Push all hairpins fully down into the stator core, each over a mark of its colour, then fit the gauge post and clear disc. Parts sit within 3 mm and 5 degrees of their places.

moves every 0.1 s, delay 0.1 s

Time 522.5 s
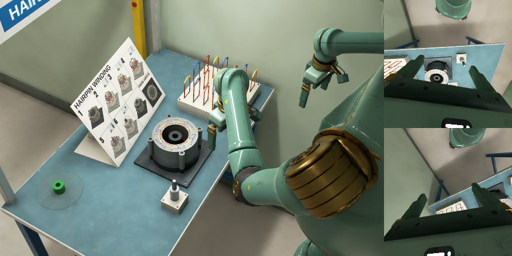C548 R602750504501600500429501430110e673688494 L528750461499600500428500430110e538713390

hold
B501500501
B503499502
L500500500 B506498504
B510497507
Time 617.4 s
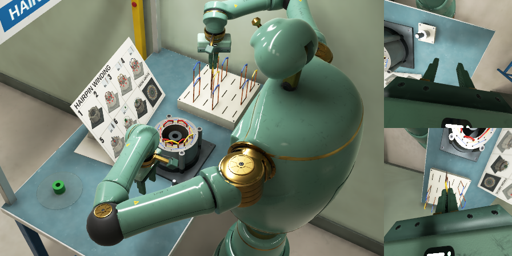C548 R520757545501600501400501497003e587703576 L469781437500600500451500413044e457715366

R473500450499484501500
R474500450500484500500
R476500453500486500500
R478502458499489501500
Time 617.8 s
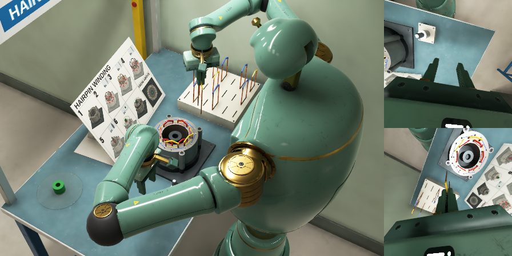C548 R509757524501600501404501473003e565702572 L469781437500600500451500413044e457715366

R485511471499493501500
R492520484499496500500
R497524494
R499522498
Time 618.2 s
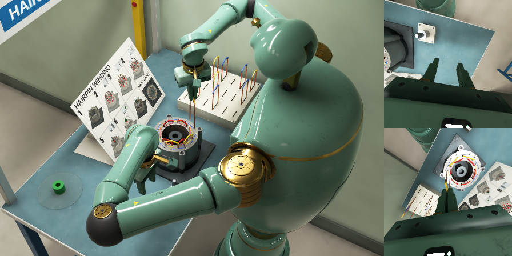C548 R504763513501600500407501464003e552704567 L469781437500600500451500413044e457715366

R500514499
hold
hold
hold
R500500503
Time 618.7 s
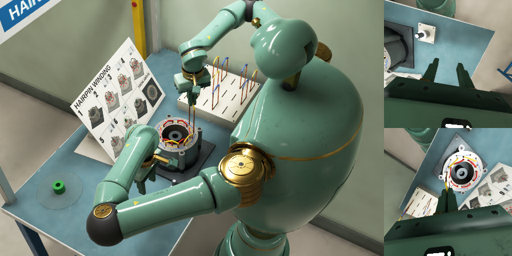C548 R504768513500600500407500465003e551708566 L469781437500600500451500413044e457715366

R499501505
R499502504
R500502501
R501503500
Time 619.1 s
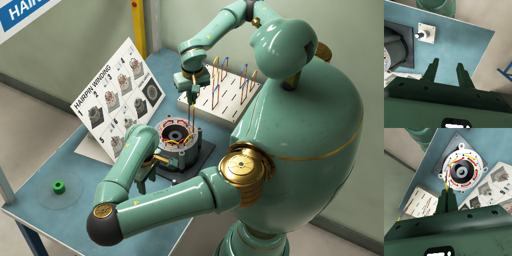C548 R503769514500600500407500464003e552708567 L469781437500600500451500413044e457715366

R501505499
R501508500
R500512500
R500520500
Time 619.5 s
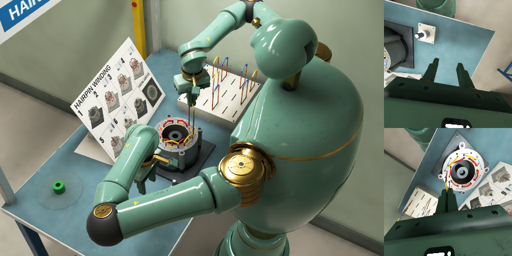C548 R503771514501600500406500465003e552709567 L469781437500600500451500413044e457715366

R500527500
R500533500
R500537500
R500535499
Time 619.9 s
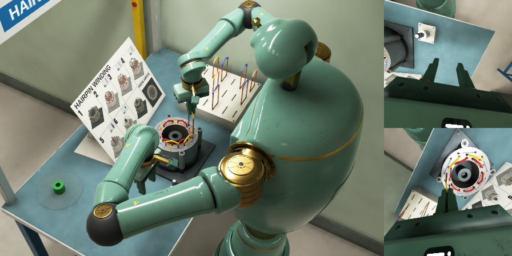C548 R503783514501600500406501465003e551716566 L469781437500600500451500413044e457715366

R501531499
R501522500
R500514500500500501516
R500506500
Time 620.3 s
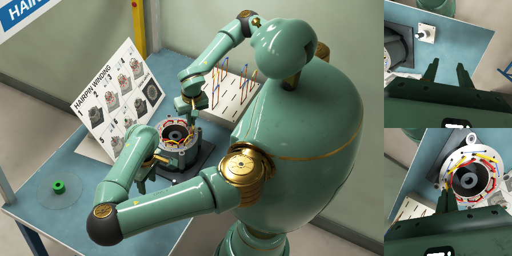C548 R503796514501600500406501465003e551723565 L469781437500600500451500413044e457715366

hold
hold
hold
hold
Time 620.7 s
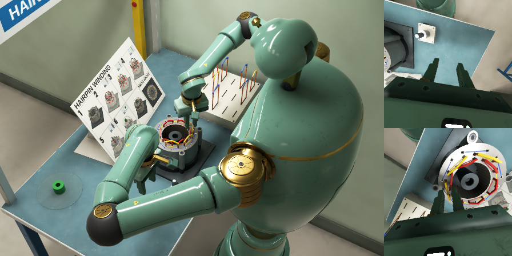C548 R503798514500600500406500465019e551724565 L469781437500600500451500413044e457715366

R501489500
R502479503500501500500
R506479517500506500500
R512486532500511500500
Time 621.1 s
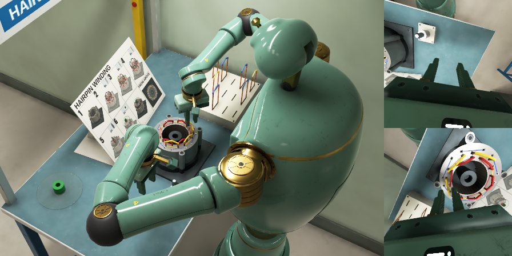C548 R504792515500600500406500466019e552721566 L469781437500600500451500413044e457715366

R516493542500514500500
R517498544500516500500
R516499545500517500500
R516500545500517499500
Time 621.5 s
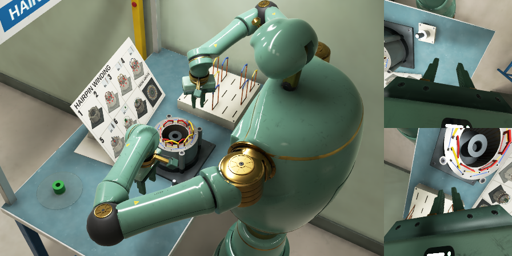C548 R510790534499600500401499488019e566718572 L469781437500600500451500413044e457715366

R517500545500517499500
R517501545500518500500
R517501545501517500500
R517500544501517500500
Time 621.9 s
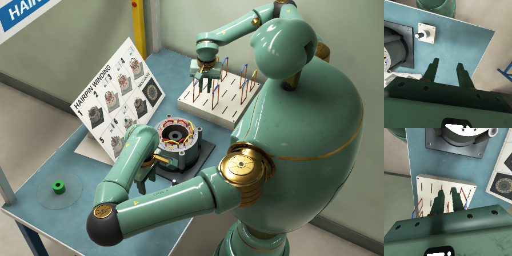C548 R517790554500600499401500515019e582717576 L469781437500600500451500413044e457715366

R517499545500517500500
R517500545500517500500
R517500545501516500500
R515501542501513500500
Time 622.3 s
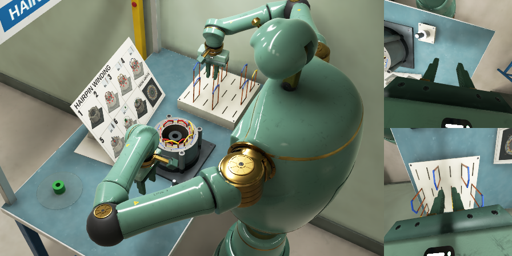C548 R524790574500600500408500540019e593716576 L469781437500600500451500413044e457715366

R512503531500508500500
R508505521
R504504510
hold
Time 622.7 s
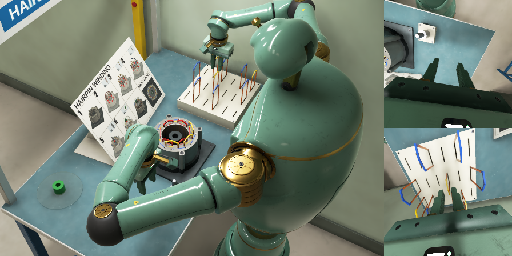C548 R529792586500600499413500549019e597716576 L469781437500600500451500413044e457715366

R500500500
hold
R500501500
R501506500
R502512500
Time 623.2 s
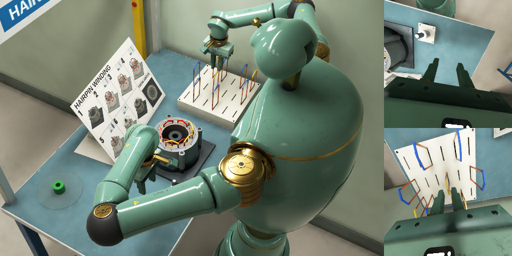C548 R529792587500600500412500548019e597716576 L469781437500600500451500413044e457715366

R501515500
R500515500
R500509499
R501504499
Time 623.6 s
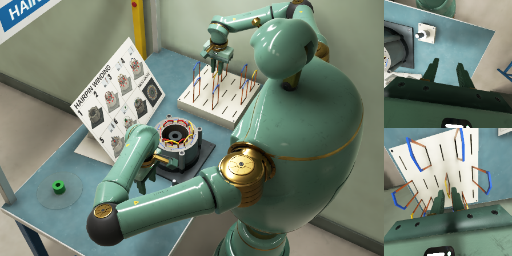C548 R529798587500600500412500548019e596718576 L469781437500600500451500413044e457715366

hold
R500500500
R500500500500500500482
hold
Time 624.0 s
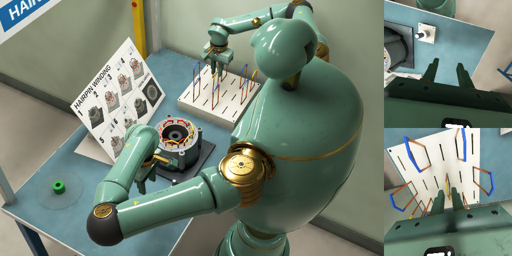C548 R529799587500600500412500548019e596718576 L469781437500600500451500413044e457715366

hold
hold
R500497500
R500488500
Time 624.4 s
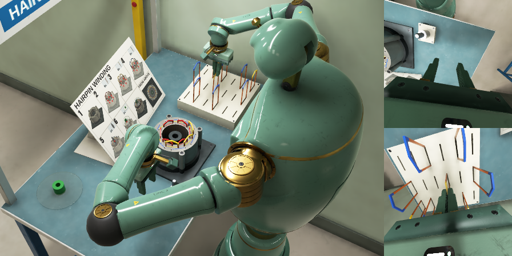C548 R529799587500600500412500548003e596718576 L469781437500600500451500413044e457715366

R500476499
R501462499
R501451500500501500500
R500446500500504500500
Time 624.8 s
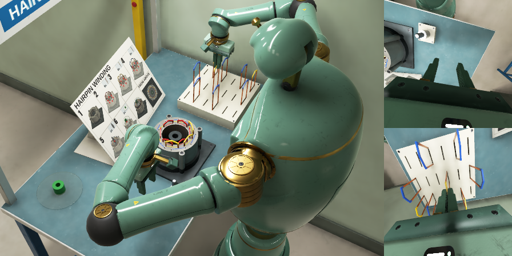C548 R529787587499600500413499548003e598715576 L469781437500600500451500413044e457715366

R500446499500508499500
R498450496500513499500
R494456491500518500500
R487468479500519500500
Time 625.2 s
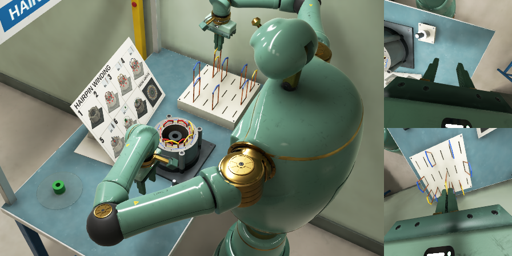C548 R529764586499600501421499561003e600709576 L469781437500600500451500413044e457715366

R480481468499519499500
R476491462499519499500
R475497462500519500500
R476500461500519501500
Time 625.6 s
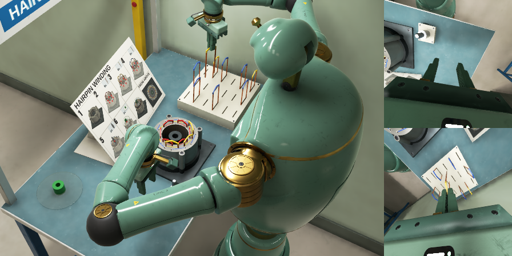C548 R520757572501600500442500582003e593707576 L469781437500600500451500413044e457715366

R476500461500519501500
R476499461500519500500e469500498
R475499460500519500500
R475499460500519501500
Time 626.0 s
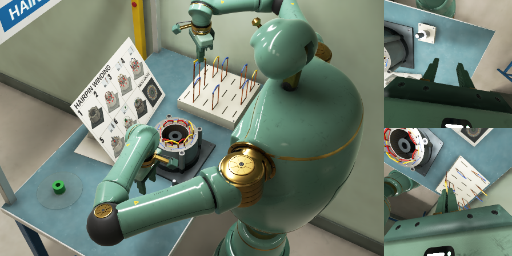C548 R509757555501600501468500595003e579708576 L469781437500600500451500413044e457715366

R476500460500519501500
R477500461500519500500
R476499461500519501500
R476500462499517501500
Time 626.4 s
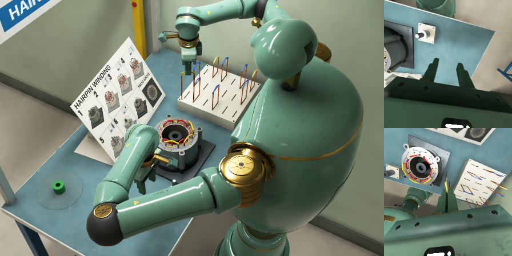C548 R499757537501600501497499600003e563709572 L469781437500600500451500413044e457715366

R478502465499515501500
R485510475500510500500
R492520486500504500500
R497525494
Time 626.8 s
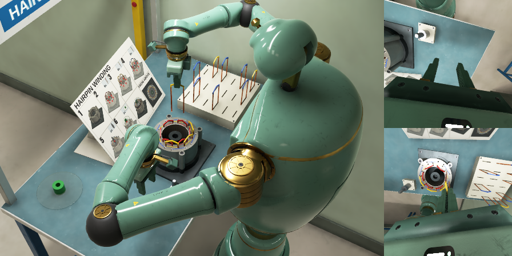C548 R490760524501600500515500599003e549712565 L469781437500600500451500413044e457715366

R500522499500500501500
R500512500
R500503500
hold
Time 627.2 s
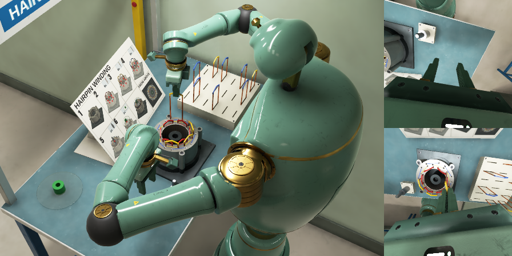C548 R490768523500600500516500599003e549718564 L469781437500600500451500413044e457715366

hold
R501500500
hold
R501500500
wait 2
R504500500
R506501500
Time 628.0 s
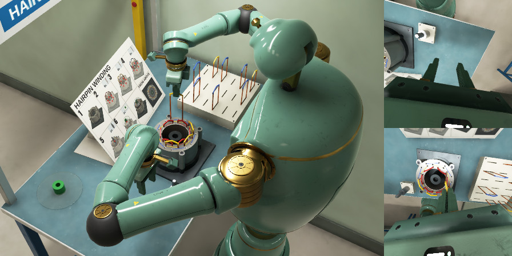C548 R490768523500600500516500599003e549718565 L469781437500600500451500413044e457715366

R504502500
R502503500
R500504500
R500505500
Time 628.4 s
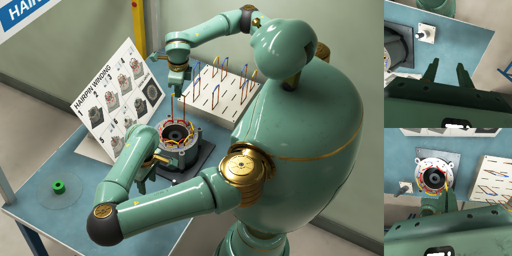C548 R492769524500600500516500599003e550718565 L469781437500600500451500413044e457715366

R500508500
R501512500
R501519500
R500527500
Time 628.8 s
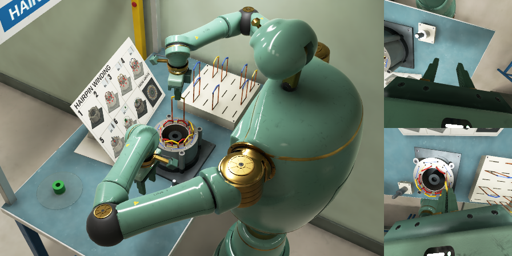C548 R492773524500600500516500599003e550721565 L469781437500600500451500413044e457715366

R500534499
R500538499
R501535500
R501530500e504520495
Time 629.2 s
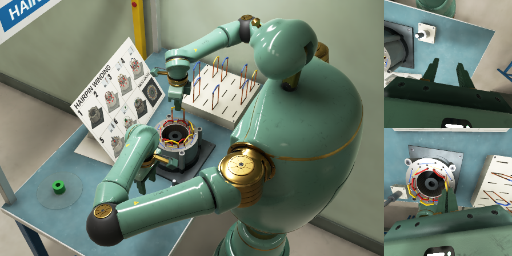C548 R492787524500600500516500599003e551728563 L469781437500600500451500413044e457715366

R500523499
R500514499500500500516
R501507499
hold
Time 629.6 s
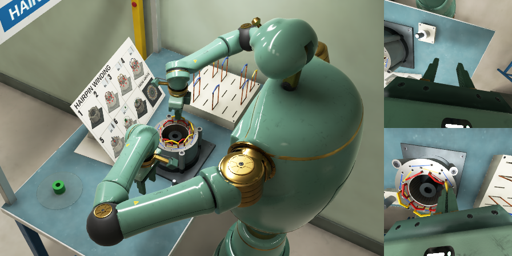C548 R492798524500600500516500599014e552735562 L469781437500600500451500413044e457715366

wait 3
R500499500
hold
R499499500
hold
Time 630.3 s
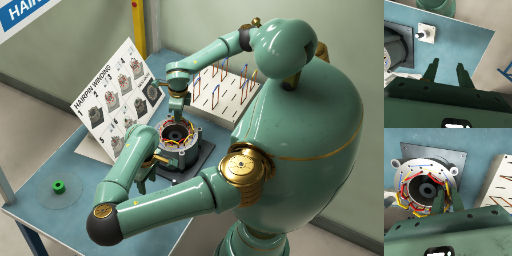C548 R492798523500600500516500599019e552735562 L469781437500600500451500413044e457715366

R500499500
hold
hold
R501487500
R504476503500499500500
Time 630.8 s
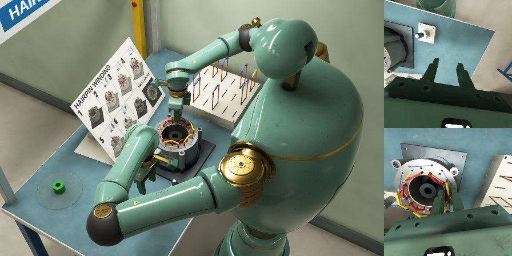C548 R492798523500600500516500599019e552735562 L469781437500600500451500413044e457715366

R517478514500494500500
R531487525500488500500
R537495531500484500500
R539499531500482499500
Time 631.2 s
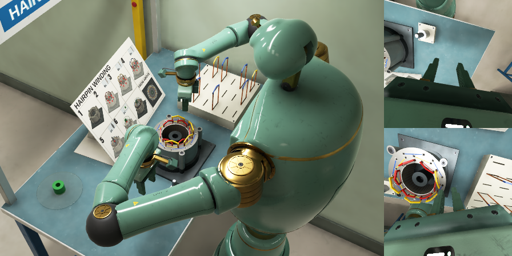C548 R500790531499600500504500600019e559729567 L469781437500600500451500413044e457715366

R538500530500482499500
R537500531500481499500
R537500531500481499500
R538500531500482499500
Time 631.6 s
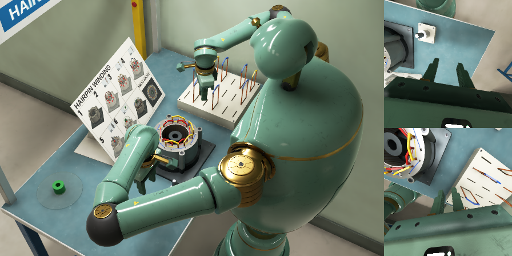C548 R516790545500600501475499597019e578724574 L469781437500600500451500413044e457715366

R538500531500482500500
R538500531500481500500
R537500530500482499500
R537500530500482499500
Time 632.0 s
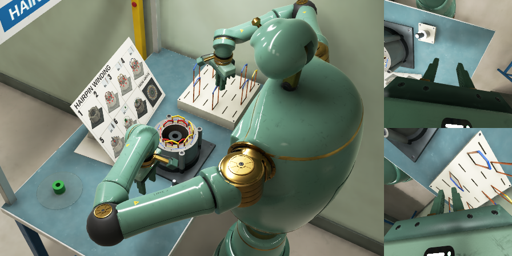C548 R533790559499600501449499586019e599718575 L469781437500600500451500413044e457715366

R537501531500481499500
R538501531500481499500
R538500531500482500500
R538499531500482500500
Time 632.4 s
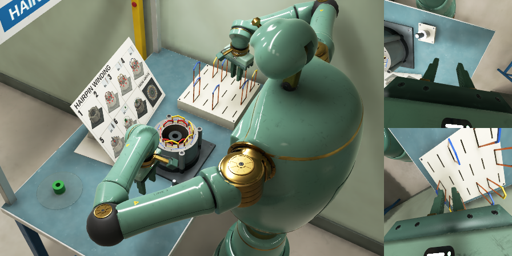C548 R549790572500600500427500569019e616713572 L469781437500600500451500413044e457715366

R538500531500483500500
R537501531500486499500
R529503524500491499500
R520505516
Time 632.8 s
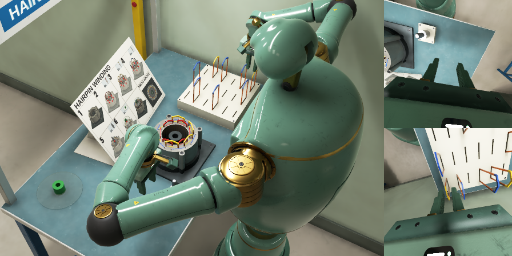C548 R565790586500600500414500550019e628709566 L469781437500600500451500413044e457715366

R510504508
hold
R500500500
hold
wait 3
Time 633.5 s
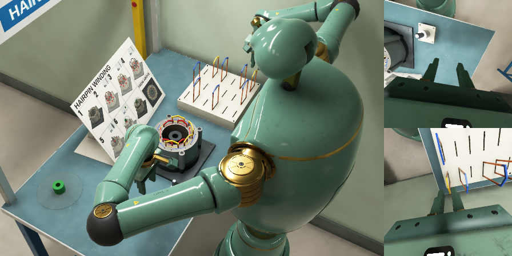C548 R569792589500600500413500549019e630708565 L469781437500600500451500413044e457715366

R500500499
hold
R500500500
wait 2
R500506500
R499513501
R499515500
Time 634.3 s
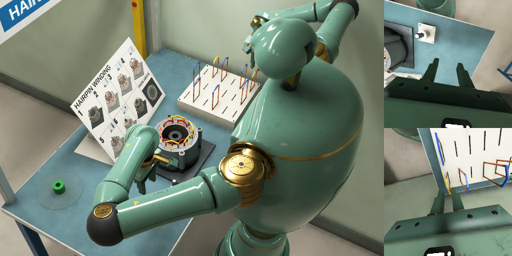C548 R569794589500600500413500549019e630708565 L469781437500600500451500413044e457715366

R500514500
R501509500
R501504500
R500501499
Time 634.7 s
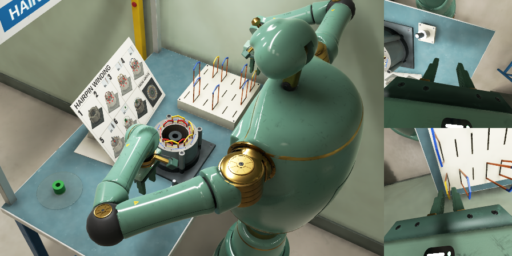C548 R569799589500600500413500549019e627709567 L469781437500600500451500413044e457715366

hold
R500500500
R501500500500500500482
hold
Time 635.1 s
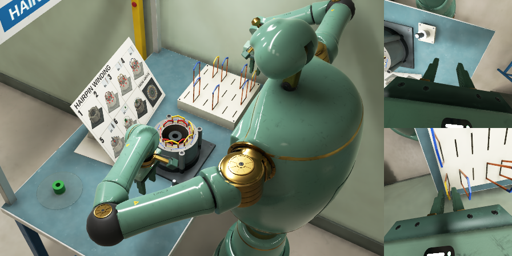C548 R568799589500600500413500549019e627709567 L469781437500600500451500413044e457715366

hold
hold
R500498500
R500489500
R500477500
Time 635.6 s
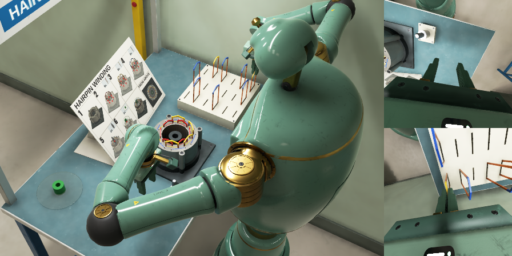C548 R569799589500600500413500549003e627709567 L469781437500600500451500413044e457715366

R500464499
R500455499
R500449500e511496493
R500448499
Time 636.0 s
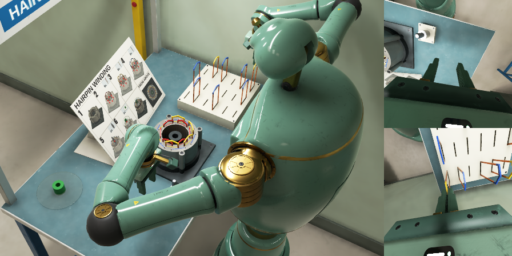C548 R569785589500600501413500549003e632706564 L469781437500600500451500413044e457715366

R497449497499501500500
R492451494499502500500
R479463484500502500500
R467480475500502500500
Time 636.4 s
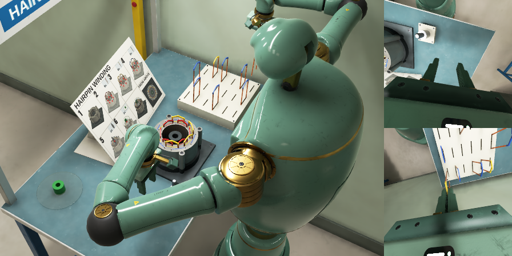C548 R567762588500600500413500550003e634705562 L470781437500600500451500413044e457715366

R460491470500502500500
R457497468500502500500
R457499467500502500500
R458500467499502500500
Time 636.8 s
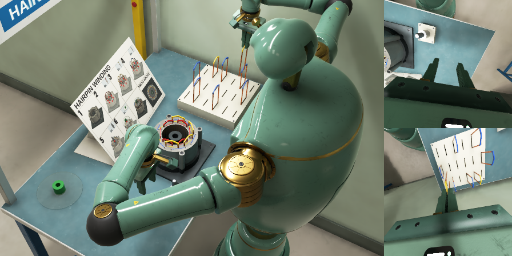C548 R551757576500600501415500553003e622708569 L469781437500600500451500413044e457715366

R458500467499502501500
R458499468500502501500e452507511
R458499468500502500500
R458499467500502500500
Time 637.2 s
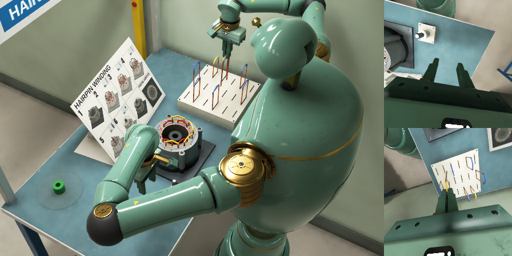C548 R533757561500600500417500556003e602712575 L469781437500600500451500413044e457715366

R458499467500502501500
R459499468500502501500
R459500468500502501500
R458500467500502501500
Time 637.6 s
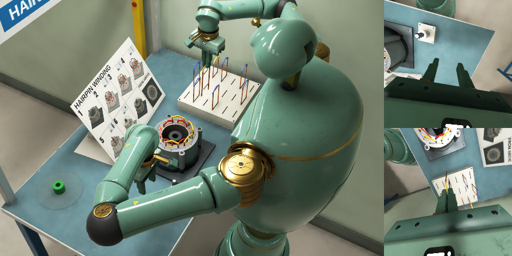C548 R514757547501600500419500558003e578715575 L469781437500600500451500413044e457715366

R458499468500502501500
R458499468500502501500
R459500468500502501500
R460500469500502501500
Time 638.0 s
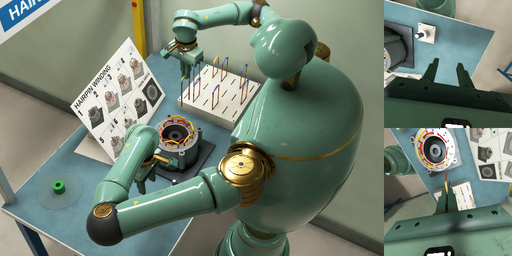C548 R496757532501600500421500561003e556715569 L469781437500600500451500413044e457715366

R463500471
R468502475500501501500e468504476
R478511484
R489521492
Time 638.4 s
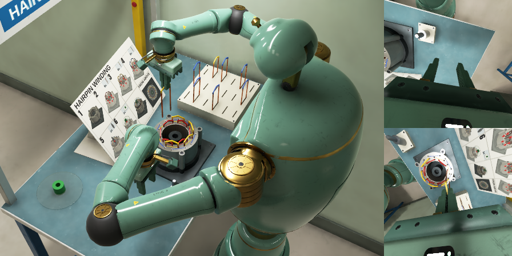C548 R479757519501600501422500563003e539715557 L469781437500600500451500413044e457715366

R496524498
R499522500
R500513501
hold
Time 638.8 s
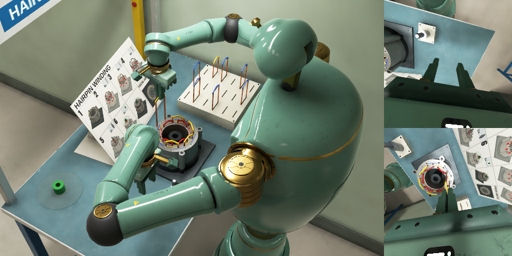C548 R476767517500600500422500563003e537721555 L469781437500600500451500413044e457715366

R501499500
hold
hold
hold
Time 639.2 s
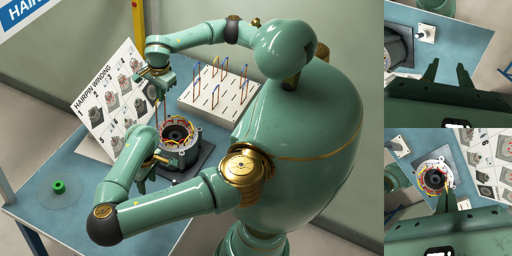C548 R476768517500600500422500563003e537722555 L469781437500600500451500413044e457715366

R502501502
R504502504
R504503503
R502503501
R501504500
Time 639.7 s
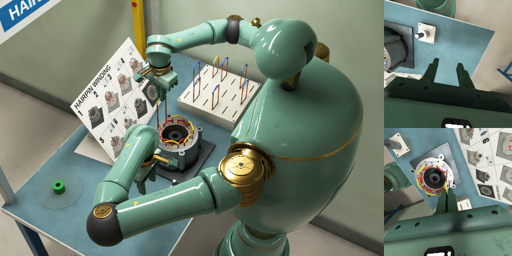C548 R477769518500600500422500563003e538722556 L469781437500600500451500413044e457715366

R500506500
R500509500
R501512499
R501519500
